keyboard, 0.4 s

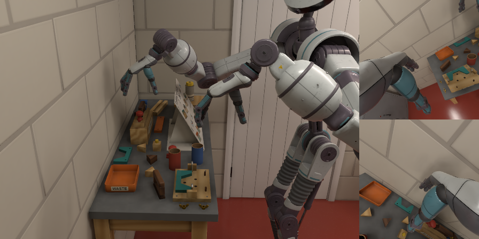R -179 475 1455, 0 100 -1, -100 0 -5, 118, tips 22 -11 153, 30 127 154, 6 128 154. L 135 431 1018, 0 100 0, 100 0 5, 119, tips 21 14 152, 30 -130 154, 6 -130 154. Base. Camera 815, 0 39 92, 100 0 0

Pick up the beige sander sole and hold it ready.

R> d9 f19 w99 k3 e3 x30 thumb 0 14 0 index 0 -15 0 middle 0 -13 0
